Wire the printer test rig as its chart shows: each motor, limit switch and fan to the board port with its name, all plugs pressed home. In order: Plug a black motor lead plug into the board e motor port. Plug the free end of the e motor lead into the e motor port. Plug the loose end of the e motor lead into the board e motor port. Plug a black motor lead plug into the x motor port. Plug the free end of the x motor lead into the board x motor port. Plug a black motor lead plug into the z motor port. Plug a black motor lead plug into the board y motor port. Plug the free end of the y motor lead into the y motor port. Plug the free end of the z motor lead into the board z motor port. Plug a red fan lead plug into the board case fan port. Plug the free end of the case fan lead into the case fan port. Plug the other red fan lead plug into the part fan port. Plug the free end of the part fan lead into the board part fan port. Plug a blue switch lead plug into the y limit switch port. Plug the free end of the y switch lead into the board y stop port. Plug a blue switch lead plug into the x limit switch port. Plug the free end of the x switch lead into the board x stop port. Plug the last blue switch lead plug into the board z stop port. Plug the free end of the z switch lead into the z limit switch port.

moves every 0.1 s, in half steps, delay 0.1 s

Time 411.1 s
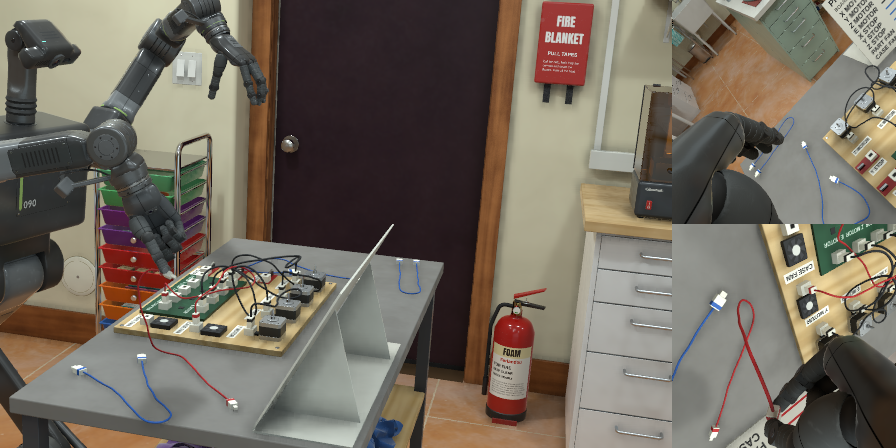C514 R434609602548569446506559580001t515536624i516558626m507545564r490543557l478542551e338577613 L443556752500600500411500546096t515512623i521394624m504394625r487393622l472396602e387533830

R448466587477448534500e505460514
R448474587475444535500e508460517
R448480584474444534500
R449486583473444532500
R455492580474442531500
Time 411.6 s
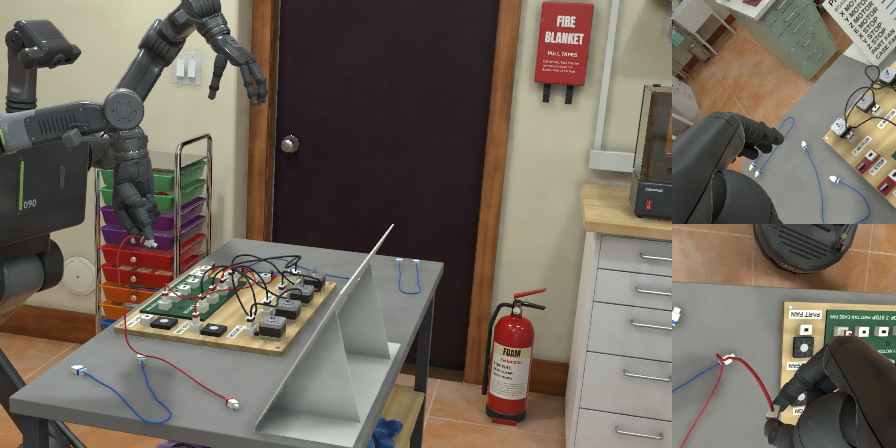C514 R421603624552572454454569556001t515536624i516558626m507545563r490543556l478542551e339568616 L443556752500600500411500546096t515512623i521394624m504394625r487393622l472396602e387533830

R459498579473440529500
R462506576471438531500e515460527
R468512567470438526500e511446534
R471520562470438526500e511450534
R475530552468436525500e515458536
